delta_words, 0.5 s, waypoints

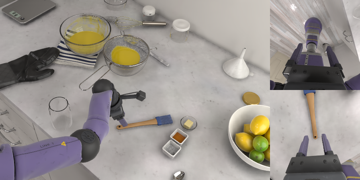R 9 884 641, 36 93 8, 22 0 -97, 37. L -461 681 525, 0 100 0, 100 0 8, 68. Camera 946, 4 75 66, 100 -6 0

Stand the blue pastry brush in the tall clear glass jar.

R right 9 down 45 away 3 tipaway 0 close 4 L right 0 tipaway 0
